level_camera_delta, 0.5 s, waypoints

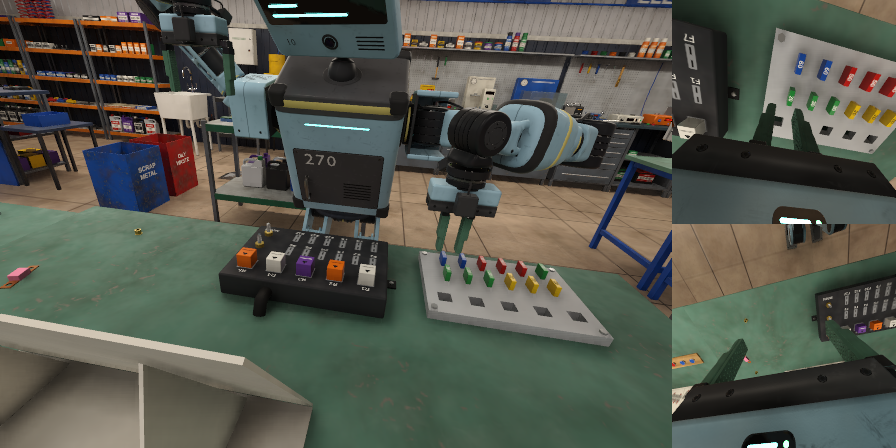R -272 36 674, 0 100 0, 99 0 -17, 110. L 231 276 495, 0 100 -1, 99 0 -17, 24. Base. Camera 371, 2 44 90, 100 -6 0

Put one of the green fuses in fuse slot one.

R500500500 L514531503501500500500 B500500500
